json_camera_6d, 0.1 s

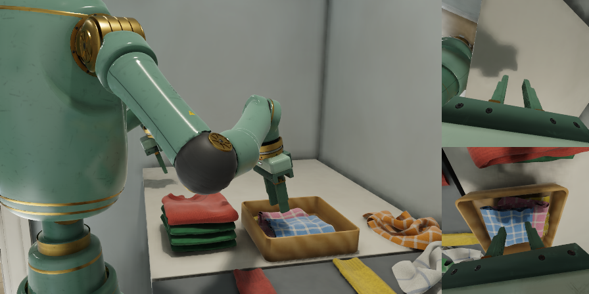R 131 127 907, 22 93 28, -33 -20 92, 40. L -158 62 1263, 29 86 41, 90 -39 20, 30. Base. Camera 1222, 1 -97 -24
{"right": {"position": [0.131, 0.127, 0.907], "rotation": [-0.919, 0.298, -0.259, -0.325, -0.199, 0.924], "gripper": 0.040}, "left": {"position": [-0.158, 0.062, 1.263], "rotation": [-0.336, -0.312, 0.889, 0.897, -0.394, 0.200], "gripper": 0.030}, "base": [0.000, 0.000, 0.000]}

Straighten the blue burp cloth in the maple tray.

{"right": {"position": [0.128, 0.127, 0.904], "rotation": [-0.936, 0.288, -0.200, -0.267, -0.215, 0.940], "gripper": 0.040}, "left": {"position": [-0.158, 0.062, 1.263], "rotation": [-0.336, -0.312, 0.889, 0.897, -0.394, 0.200], "gripper": 0.030}, "base": [0.000, 0.000, 0.000]}
